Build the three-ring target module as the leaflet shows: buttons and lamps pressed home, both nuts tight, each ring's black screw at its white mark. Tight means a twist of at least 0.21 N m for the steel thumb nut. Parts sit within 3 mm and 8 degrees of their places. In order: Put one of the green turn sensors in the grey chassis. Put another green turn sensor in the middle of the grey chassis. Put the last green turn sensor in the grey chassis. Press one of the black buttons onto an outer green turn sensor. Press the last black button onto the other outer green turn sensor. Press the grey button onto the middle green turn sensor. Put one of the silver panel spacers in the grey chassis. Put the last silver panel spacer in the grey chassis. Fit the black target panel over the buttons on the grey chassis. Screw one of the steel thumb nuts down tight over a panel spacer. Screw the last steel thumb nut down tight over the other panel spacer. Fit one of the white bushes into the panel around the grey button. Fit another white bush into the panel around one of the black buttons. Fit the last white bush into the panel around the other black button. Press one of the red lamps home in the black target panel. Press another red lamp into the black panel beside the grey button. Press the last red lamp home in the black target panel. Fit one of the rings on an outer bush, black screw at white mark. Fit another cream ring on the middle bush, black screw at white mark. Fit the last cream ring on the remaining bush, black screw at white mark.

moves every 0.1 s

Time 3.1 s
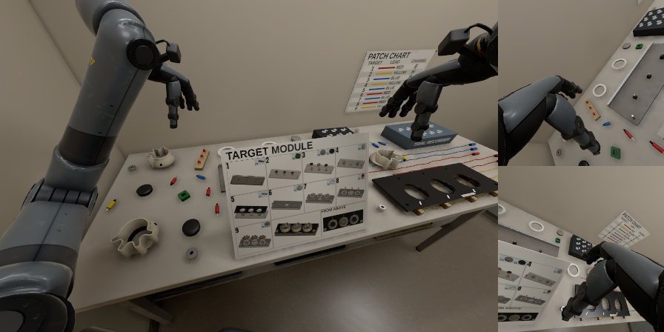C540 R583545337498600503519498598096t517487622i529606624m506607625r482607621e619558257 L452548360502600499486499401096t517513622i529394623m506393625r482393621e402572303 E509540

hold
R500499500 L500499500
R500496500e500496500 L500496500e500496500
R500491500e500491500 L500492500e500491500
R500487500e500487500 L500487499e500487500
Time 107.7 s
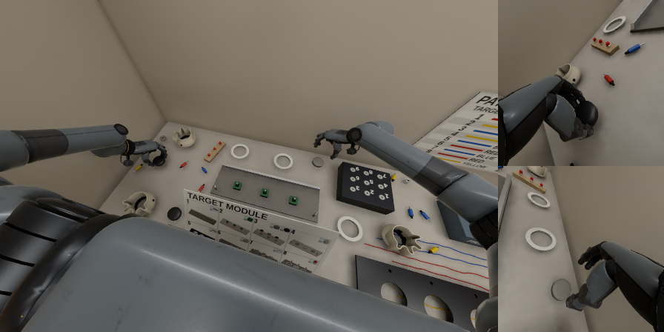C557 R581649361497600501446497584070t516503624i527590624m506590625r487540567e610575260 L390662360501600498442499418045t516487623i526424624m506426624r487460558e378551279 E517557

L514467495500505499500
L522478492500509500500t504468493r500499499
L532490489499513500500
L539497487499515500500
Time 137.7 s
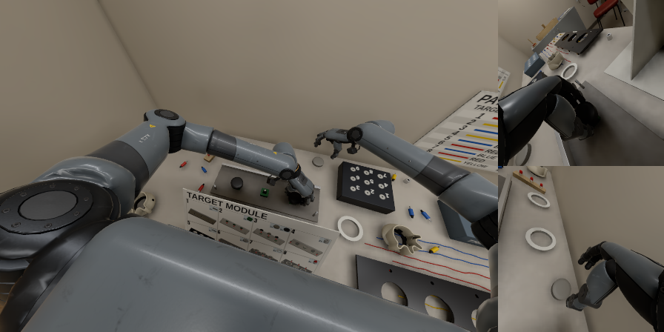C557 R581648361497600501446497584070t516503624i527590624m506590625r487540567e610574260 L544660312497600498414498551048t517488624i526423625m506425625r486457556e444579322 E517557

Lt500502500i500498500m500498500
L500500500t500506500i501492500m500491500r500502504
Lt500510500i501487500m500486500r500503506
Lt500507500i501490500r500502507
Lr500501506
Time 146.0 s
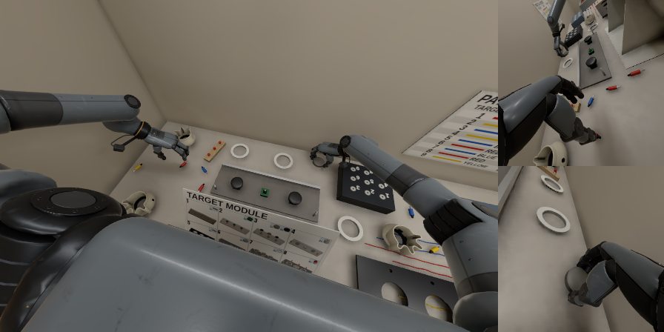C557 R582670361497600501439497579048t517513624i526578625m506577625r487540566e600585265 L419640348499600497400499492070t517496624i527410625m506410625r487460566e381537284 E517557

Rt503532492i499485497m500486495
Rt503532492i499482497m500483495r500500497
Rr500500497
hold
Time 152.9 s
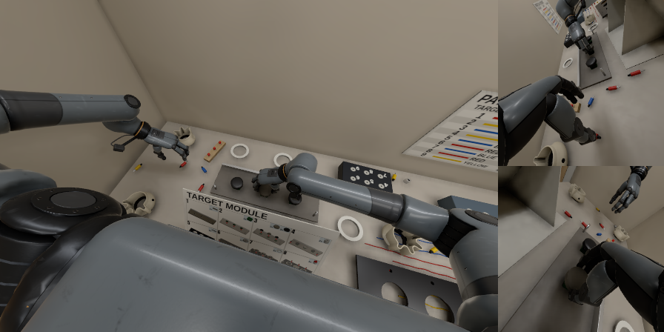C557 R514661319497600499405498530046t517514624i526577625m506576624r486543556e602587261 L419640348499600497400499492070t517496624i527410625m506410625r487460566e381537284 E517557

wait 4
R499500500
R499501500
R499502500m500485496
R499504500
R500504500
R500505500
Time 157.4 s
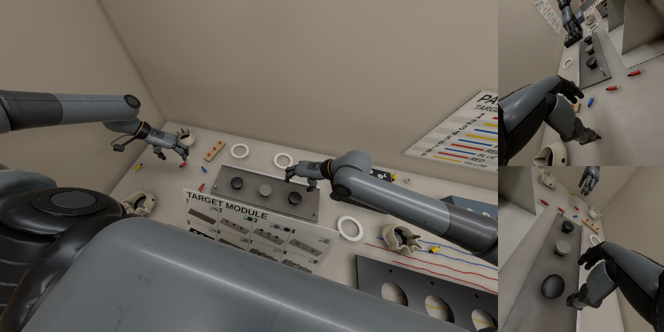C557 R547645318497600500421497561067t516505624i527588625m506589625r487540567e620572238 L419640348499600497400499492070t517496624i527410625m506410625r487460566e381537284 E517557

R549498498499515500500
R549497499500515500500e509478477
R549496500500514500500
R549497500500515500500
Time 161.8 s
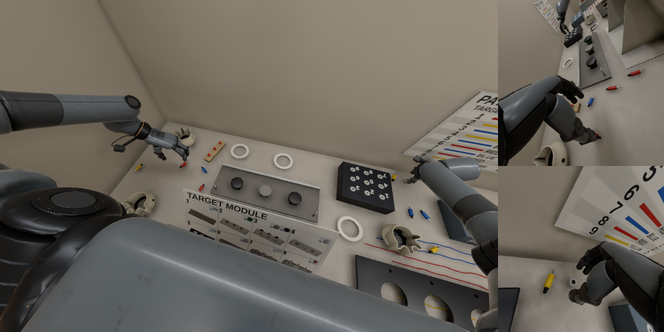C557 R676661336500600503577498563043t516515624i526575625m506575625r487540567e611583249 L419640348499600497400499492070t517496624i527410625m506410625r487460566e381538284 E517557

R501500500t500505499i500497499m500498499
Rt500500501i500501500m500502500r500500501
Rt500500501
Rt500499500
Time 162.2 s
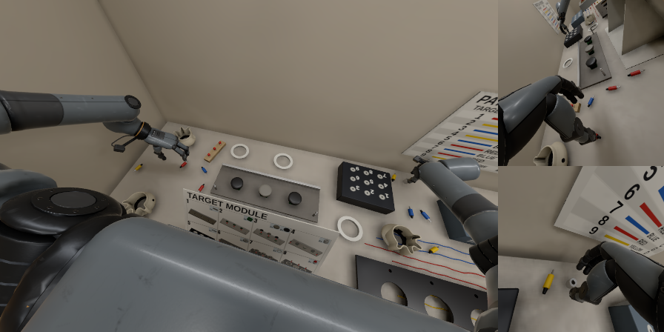C557 R676662337500600503577498563039t517519624i526574624m506575624r487540567e611583250 L419640348499600497400499492070t517496624i527410625m506410625r487460566e381538284 E517557

R500502500
R500503499
R499504500
R500505500
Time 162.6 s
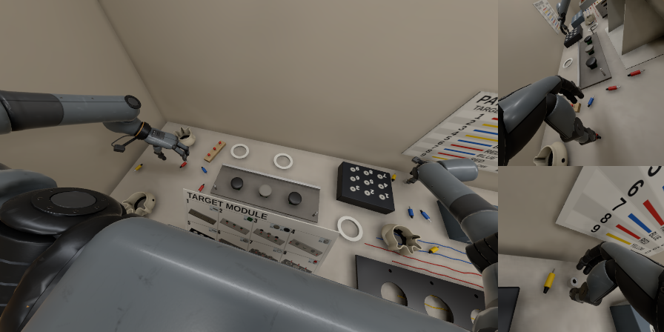C557 R676663337500600503577498563039t517519623i526574624m506575624r487540567e610583250 L419640348499600497400499492070t517496624i527410625m506410625r487460566e381538284 E517557

R500505500
R500505500
R500505500
R500505500
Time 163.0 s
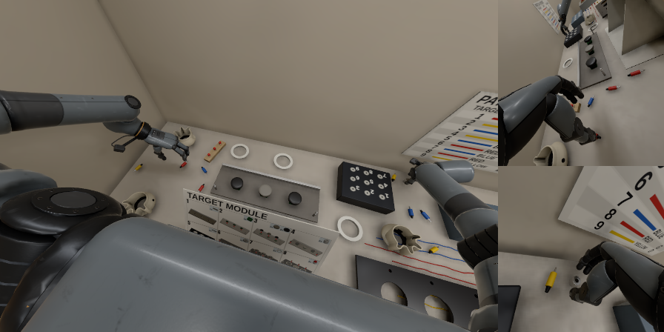C557 R676666337500600503577498563040t517519623i526574624m506575624r487540567e609584252 L419640348499600497400499492070t517496624i527410625m506410625r487460566e381538284 E517557

R500506500e498502503
R500506500
R500505500
R500505500
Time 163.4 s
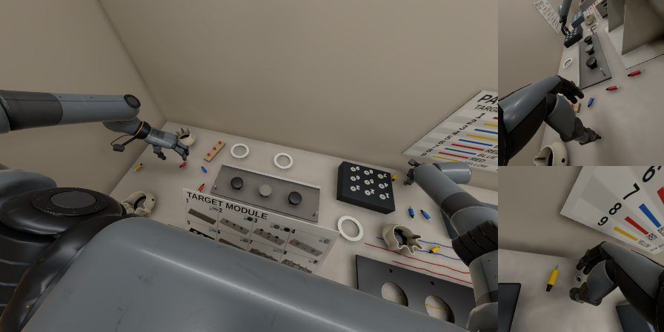C557 R676668337500600503577498563040t517519623i526574624m506575624r487540567e608585254 L419639348499600497400499492070t517496624i527410625m506410625r487460566e381537284 E517557

R499505500
R500504500
R500503500
R500502500
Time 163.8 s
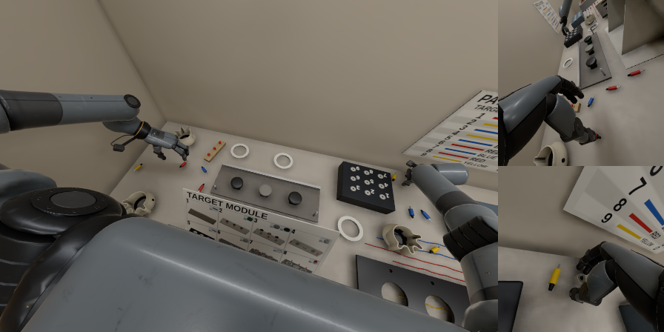C557 R676669337500600503577498563040t517519623i526574624m506575624r487540567e606586256 L419640348499600497400499492070t517496624i527410625m506410625r487460566e381537284 E517557

hold
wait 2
Rt500505500i500496500m500496500
hold
Rt500505500i500496500m500496500
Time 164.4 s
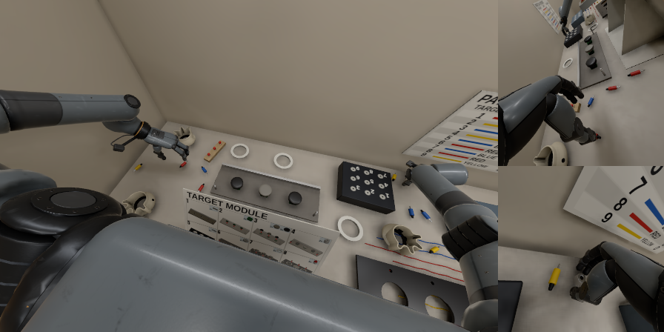C557 R676669337500600503577498563034t517522623i526571624m506572624r487540567e605586257 L419640348499600497400499492070t517496624i527410625m506410625r487460566e381537284 E517557

Rt500504500i500496500m500496500
Rt500503500i500496500m500496500
Rt500503500i500496500m500496500
Rt500504500i500496500m500496500
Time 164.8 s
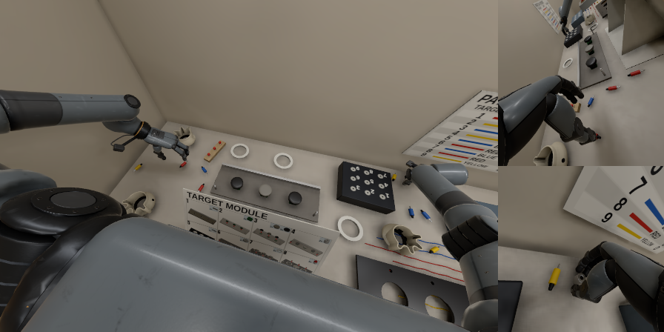C557 R676669337500600503577498563025t517526623i525567624m506568624r487540567e605586257 L419640348499600497400499492070t517496624i527410625m506410625r487460566e381537284 E517557

Ri500496500m500496500
Rt500504500i500496500m500496500
Rt500504500i500496500m500496500
Rt500504500i500496500m500496500
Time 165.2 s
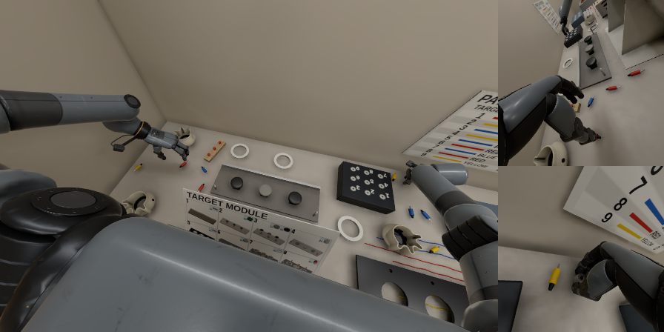C557 R676669337500600503577498563016t517530623i525562624m506563624r487540567e605586257 L419640348499600497400499492070t517496624i527410625m506410625r487460566e381537284 E517557

Rt500504500i500496500m500495500
Rt500501500i500499500m500499500
Rt501507498i500498499m500498499r500500499
Rt501513496i500495498m500496497r500500497
Rt502516495i499493498m500494497
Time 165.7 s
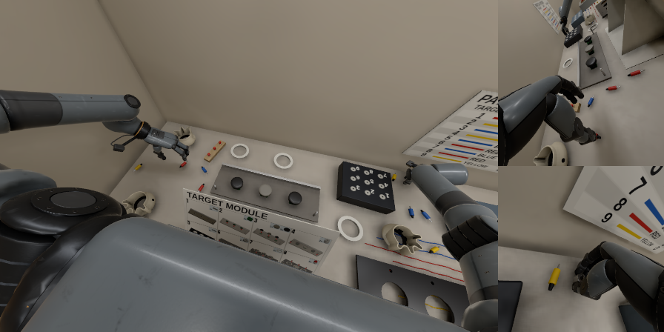C557 R676669337500600503577498563013t517532623i525561624m506561624r487540566e605586257 L419640348499600497400499492070t517496624i527410625m506410625r487460566e381537284 E517557

Ri499493498m500493497r500500497
Ri499492497m500492497r500500497
Rr500500497
Rr500500497
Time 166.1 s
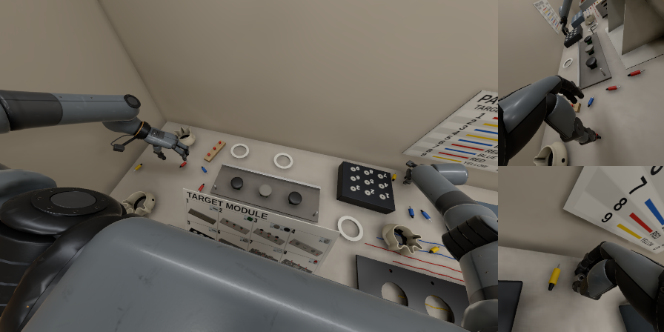C557 R676669337500600503577498563011t517533623i525560624m506561624r487540562e605586257 L419640348499600497400499492070t517496624i527410625m506410625r487460566e381537284 E517557

hold
R500494500r500500497
R500484500
R500471498
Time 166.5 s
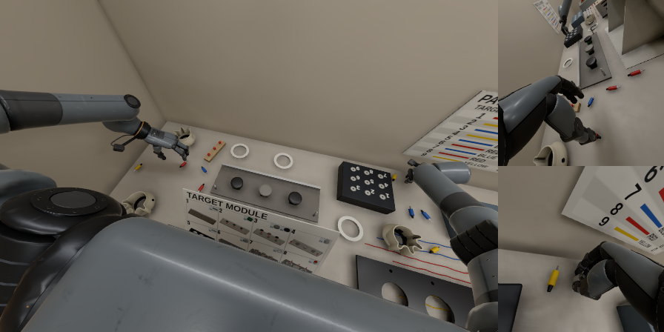C557 R676666337501600503577498563011t517533623i525560624m506560624r487540559e608585253 L419640348499600497400499492070t517496624i527410625m506410625r487460566e381537284 E517557

R499458497r500501498
R495456495500497501500
R488464493500494501500
R479477491500490500500t501515495r500502499e516479469
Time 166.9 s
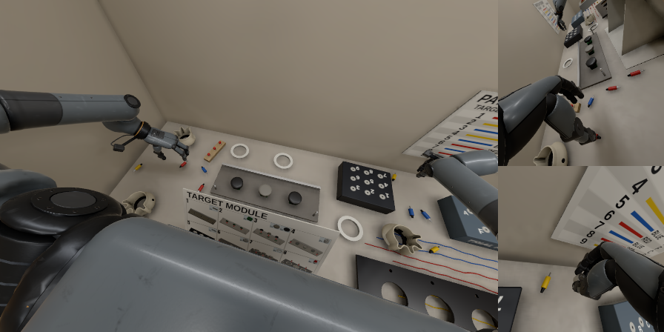C557 R673649335501600503575497566011t517533623i525560624m506560624r487541557e618576239 L419639348499600497400499492070t517496624i527410625m506410625r487460566e381537284 E517557

R470488489500486500500
R463496486500483501500
R461499485500482502500
R461499485500483501500
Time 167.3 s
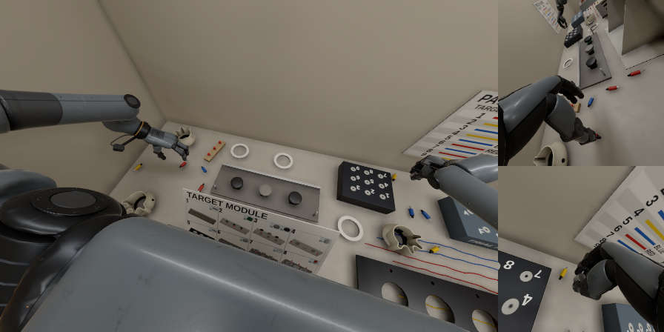C557 R658646329500600504557497582011t516533623i525560624m506561624r486543556e622568226 L419639348499600497400499492070t517496624i527410625m506410625r487460566e381537284 E517557

R461499485500483501500
R460498485499482501500
R461498485499482501500
R460499485500482501500
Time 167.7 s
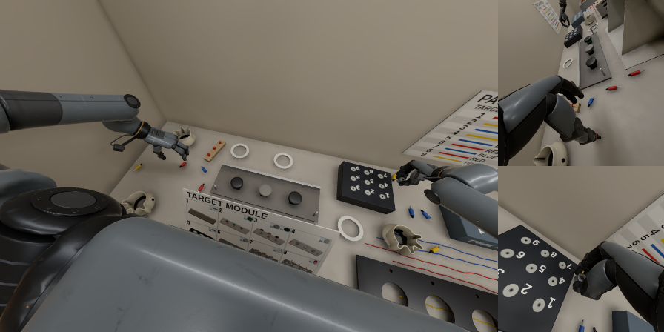C557 R641644322499600503533497594011t516533623i525560624m506561624r486543556e624561217 L419639348499600497400499492070t517496624i527410625m506410625r487460566e381537284 E517557

R461499486500482501500
R462499486500482501500
R461499486500482501500
R461499487499483501500
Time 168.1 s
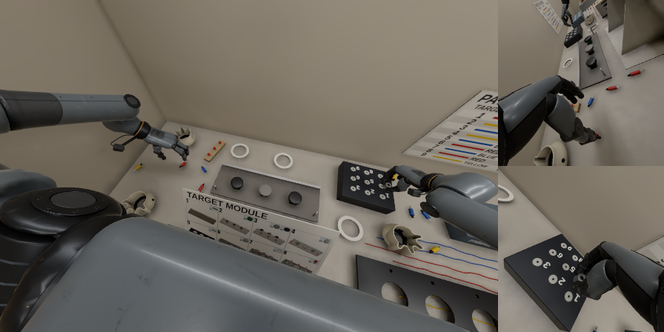C557 R624644316498600503507497600011t516533623i525560624m506561624r486543556e624555212 L419639348499600497400499492070t517496624i527410625m506410625r487460566e381537284 E517557

R462499487499483501500
R465498488500482501500
R468499489500482501500
R470499490500483500500
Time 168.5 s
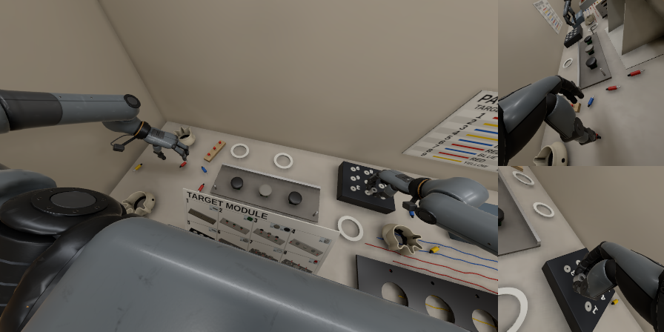C557 R609643310497600502480497598011t516533623i525560624m506561624r486543556e624550211 L419639348499600497400499492070t517496624i527410625m506410625r487460566e381537284 E517557

R472499491500483500500
R473499491499482501500
R473499492499482501500
R473499492500483500500
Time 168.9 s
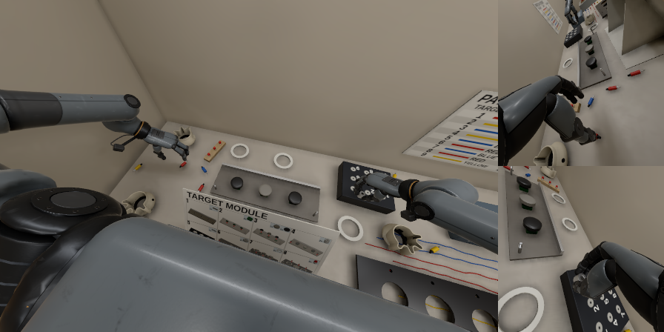C557 R598643306497600501458498591011t516533623i525560624m506561624r486543556e624548212 L419639348499600497400499492070t517496624i527410625m506410625r487460566e381537284 E517557

R472499491500483500500
R473499491500483500500
R472499492500482500500
R473499492499482500500
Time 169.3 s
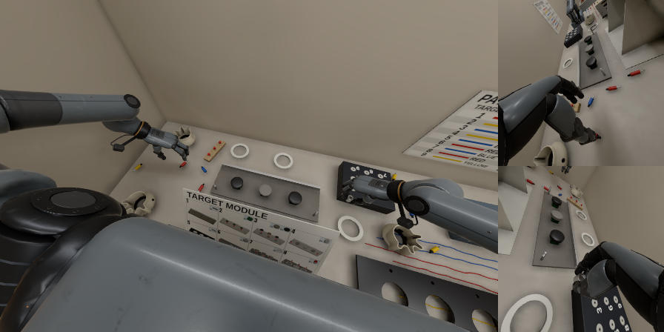C557 R585642301497600501433497574011t516533623i525560624m506561624r486543556e624549214 L419639348499600497400499492070t517496624i527410625m506410625r487460566e381537284 E517557

R473499493499483501500e501504509
R473499493500483501500t503514496i499493498
R474499492500482500500
R474500491500483500500
